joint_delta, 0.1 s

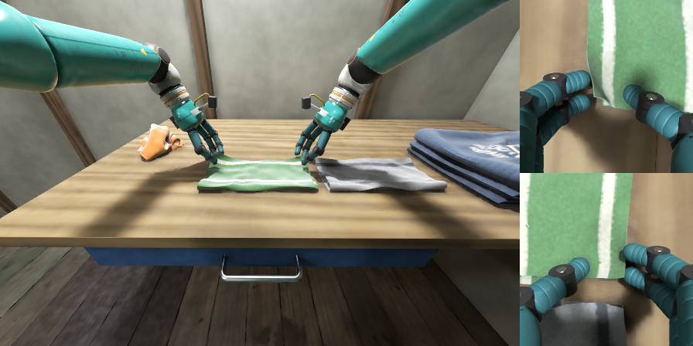R joints 96 22 -148 27 12 64 172, 625 -122 854, 0 44 -90, 100 0 0, 28, tips 0 -23 145, 12 22 146, -12 22 146. L joints 76 20 -26 24 -113 84 -172, 628 123 855, 0 -44 -90, -100 0 0, 28, tips 0 23 145, 12 -22 146, -12 -22 147. Torso joints 486. Base. Head 0 32. Camera 198 0 1065, 85 0 -53, 0 -100 0

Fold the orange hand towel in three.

R493496501475499507499501t500500500i500500500m500501500 L501503499502501494496501t500500500i500500500m500500500 B500500500
